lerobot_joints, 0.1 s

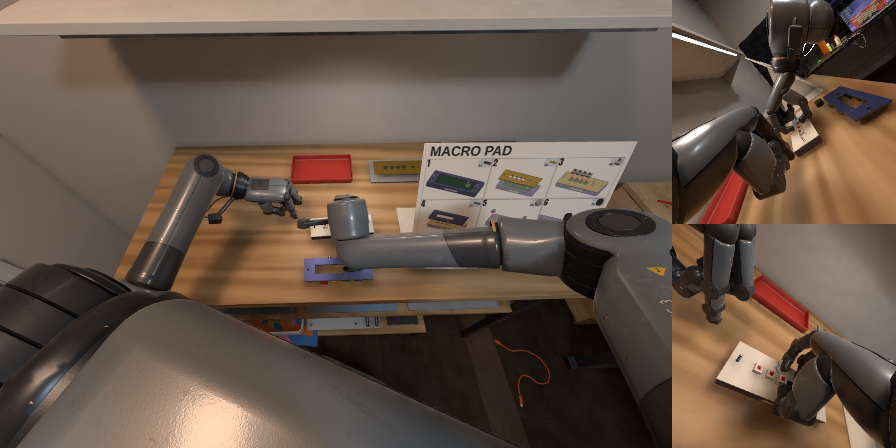R joints 74 18 -100 98 27 -67 101, 480 157 19, 2 1 -100, 96 29 3, 8, tips 17 29 108, 25 63 109, 6 44 75, -13 40 67. L joints -12 30 15 116 87 -78 -61, 447 280 51, 19 -36 -91, -43 81 -41, 0, tips 23 -44 81, 24 -48 124, 6 -44 75, -13 -41 67. Torso joints 634. Head 22 56. Camera 116 27 597, 52 21 -83, 37 -93 0
{"right_j1.pos": 74.3, "right_j2.pos": 18.5, "right_j3.pos": -100.2, "right_j4.pos": 98.4, "right_j5.pos": 27.3, "right_j6.pos": -67.0, "right_j7.pos": 101.5, "right_grip.pos": 9, "right_thumb_x.pos": 17.1, "right_thumb_y.pos": 28.7, "right_thumb_z.pos": 107.5, "right_index_x.pos": 25.4, "right_index_y.pos": 63.4, "right_index_z.pos": 109.5, "right_middle_x.pos": 5.6, "right_middle_y.pos": 43.9, "right_middle_z.pos": 74.7, "right_ring_x.pos": -13.1, "right_ring_y.pos": 40.2, "right_ring_z.pos": 66.7, "left_j1.pos": -12.0, "left_j2.pos": 29.7, "left_j3.pos": 15.0, "left_j4.pos": 115.9, "left_j5.pos": 87.4, "left_j6.pos": -78.0, "left_j7.pos": -61.3, "left_grip.pos": 0, "left_thumb_x.pos": 23.2, "left_thumb_y.pos": -43.9, "left_thumb_z.pos": 80.6, "left_index_x.pos": 23.5, "left_index_y.pos": -47.7, "left_index_z.pos": 124.0, "left_middle_x.pos": 5.6, "left_middle_y.pos": -44.0, "left_middle_z.pos": 74.6, "left_ring_x.pos": -13.1, "left_ring_y.pos": -40.6, "left_ring_z.pos": 66.9, "t1.pos": 634.0, "pan.pos": 21.9, "tilt.pos": 56.0}

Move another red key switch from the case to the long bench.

{"right_j1.pos": 74.2, "right_j2.pos": 18.4, "right_j3.pos": -100.2, "right_j4.pos": 98.1, "right_j5.pos": 27.4, "right_j6.pos": -66.9, "right_j7.pos": 101.4, "right_grip.pos": 8, "right_thumb_x.pos": 17.0, "right_thumb_y.pos": 29.7, "right_thumb_z.pos": 107.4, "right_index_x.pos": 25.5, "right_index_y.pos": 63.2, "right_index_z.pos": 108.5, "right_middle_x.pos": 5.6, "right_middle_y.pos": 44.0, "right_middle_z.pos": 74.7, "right_ring_x.pos": -13.1, "right_ring_y.pos": 40.3, "right_ring_z.pos": 66.8, "left_j1.pos": -12.0, "left_j2.pos": 29.7, "left_j3.pos": 15.0, "left_j4.pos": 115.8, "left_j5.pos": 87.4, "left_j6.pos": -78.1, "left_j7.pos": -61.3, "left_grip.pos": 0, "left_thumb_x.pos": 23.4, "left_thumb_y.pos": -43.8, "left_thumb_z.pos": 80.6, "left_index_x.pos": 23.6, "left_index_y.pos": -47.2, "left_index_z.pos": 124.2, "left_middle_x.pos": 5.6, "left_middle_y.pos": -43.6, "left_middle_z.pos": 75.2, "left_ring_x.pos": -13.2, "left_ring_y.pos": -40.6, "left_ring_z.pos": 66.8, "t1.pos": 633.9, "pan.pos": 21.9, "tilt.pos": 56.0}
